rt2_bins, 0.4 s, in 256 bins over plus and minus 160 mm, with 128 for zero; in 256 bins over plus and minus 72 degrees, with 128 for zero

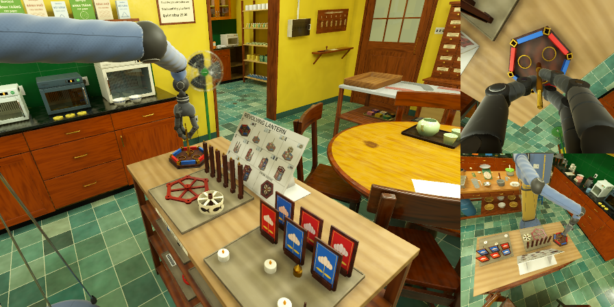R 889 89 140, 0 -2 -100, -59 81 -1, 0, tips 0 -9 175, 15 12 178, -15 2 174. Base. Camera 307 -1088 679, 52 72 -45, 80 -60 -5

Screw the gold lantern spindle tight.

0 128 123 128 128 127 53 255 128 128 128 128 128 128 128 128 128 128 128 128
